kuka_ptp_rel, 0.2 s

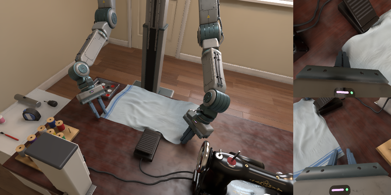R joints 29 -11 45 31 -56 106, 682 18 19, 29 60 -75, 90 -43 0, 28. L joints 27 19 49 41 -65 115, 671 400 16, 31 -30 -90, -70 -71 0, 2. Torso joints 884. Camera 1097 365 597, -70 -23 -68, -36 93 5

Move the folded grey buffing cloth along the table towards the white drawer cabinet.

R: PTP_REL {A1 0.28, A2 0.00, A3 -0.74, A4 0.18, A5 0.41, A6 -0.25}
L: GRIP(0.0)
